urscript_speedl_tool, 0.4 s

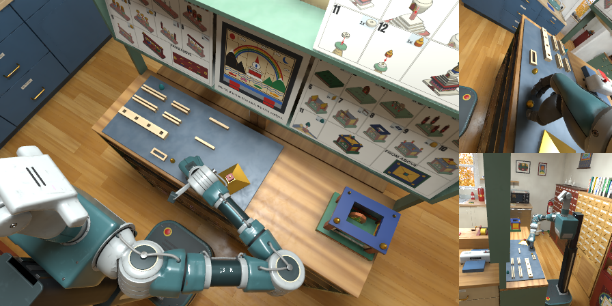R -186 992 328, 0 100 0, -56 0 83, 34, tips 15 22 125, 24 71 125, 6 71 125, -10 40 66, -21 39 60. Base. Camera 1027, -4 92 39, 100 5 0

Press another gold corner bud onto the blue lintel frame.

speedl(in_tool([-0.001, 0.000, 0.016, 0.00, 0.00, 0.00]), a=5)
rq_move(164)
set_thumb([0.000, 0.000, 0.000])
set_index([0.000, 0.000, 0.000])
set_middle([0.000, 0.000, 0.000])
set_ring([0.000, 0.000, 0.000])
set_little([0.000, 0.000, 0.000])
set_base([0.000, 0.000, 0.000])
